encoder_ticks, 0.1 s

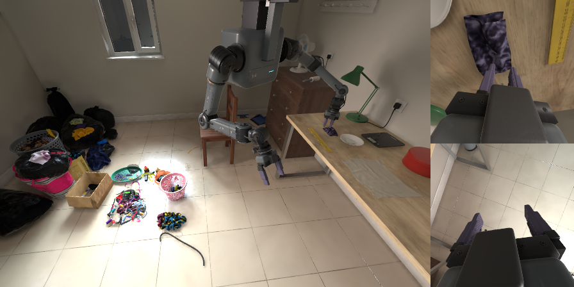R joints -16 8 0 122 -16 -71 21, 445 -249 963, 57 0 -82, 0 -100 0, 94. L joints -7 71 -20 68 -58 -8 9, 273 653 834, -1 0 -100, -85 -53 0, 32. Torso joints 559. Base. Camera 765 -820 1607, -65 47 -60, 59 81 0
1862,2136,2051,3441,1867,1245,2286,94,1966,2851,1818,2818,1392,1955,2155,32,559,0,0,2048

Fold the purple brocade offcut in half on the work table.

1862,2136,2051,3440,1867,1246,2286,94,1985,2829,1804,2788,1400,1947,2134,32,559,0,0,2048
